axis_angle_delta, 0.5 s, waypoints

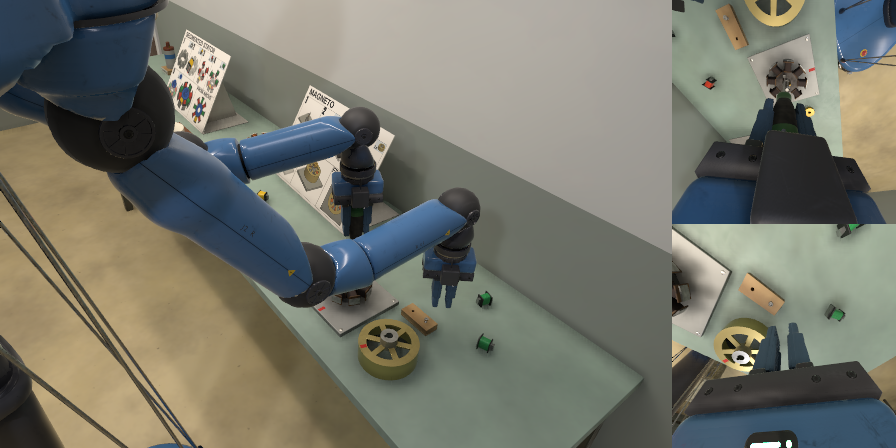R 577 -369 112, 0 0 -100, 56 -83 0, 16. L 540 -172 221, 0 0 -100, -73 69 0, 30. Base. Camera -134 -668 836, 63 51 -59, 64 -77 1

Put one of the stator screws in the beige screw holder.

right position: 0.0 0.0 0.0
left position: -0.1 0.0 -1.2; rotation: 0.00 0.00 1.00 35.4; gripper: 0.0
base: 0.0 0.0 0.0
